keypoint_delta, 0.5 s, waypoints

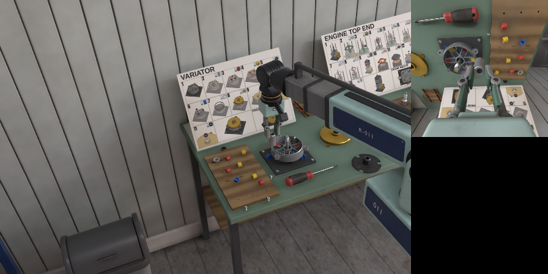R 122 974 1239, 0 100 -1, -94 -1 -33, 23. Base. Camera 1120, -7 62 78, 99 11 0

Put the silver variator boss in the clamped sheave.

R558497541493500498511501504 B500500500
